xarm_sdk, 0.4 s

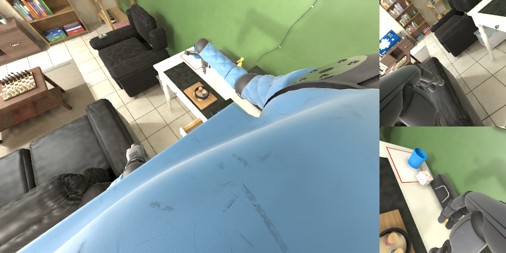R 547 -536 1053, -10 -6 -99, 50 -87 0, 44, tips 17 17 123, 26 77 124, 6 77 125, -13 40 67. L 293 49 1023, 0 0 -100, -100 0 0, 96, tips 17 13 122, 29 -106 123, 6 -107 125, -18 -107 121. Camera 65 -39 1616, 35 -26 -90, -60 -80 0
right.set_servo_cartesian([546.8, -536.0, 1053.2, 179.8, 7.0, 29.8])
right.set_gripper_position(387)
right.move_thumb(16.9, 16.8, 123.4)
right.move_index(26.3, 77.0, 124.3)
right.move_middle(5.6, 77.1, 124.6)
right.move_ring(-13.1, 40.1, 66.6)
left.set_servo_cartesian([292.7, 48.9, 1022.8, 179.9, 0.2, -90.0])
left.set_gripper_position(850)
left.move_thumb(16.9, 12.6, 122.0)
left.move_index(29.1, -106.0, 123.5)
left.move_middle(5.6, -106.9, 124.6)
left.move_ring(-18.0, -107.0, 121.0)

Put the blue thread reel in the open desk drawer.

right.set_servo_cartesian([545.4, -535.3, 1018.2, 179.9, 7.0, 29.8])
right.set_gripper_position(389)
right.move_thumb(17.0, 16.3, 123.1)
right.move_index(26.0, 77.2, 124.3)
right.move_middle(5.6, 77.3, 124.6)
right.move_ring(-13.1, 40.1, 65.9)
left.set_servo_cartesian([292.4, 50.3, 988.7, 179.9, 0.1, -90.0])
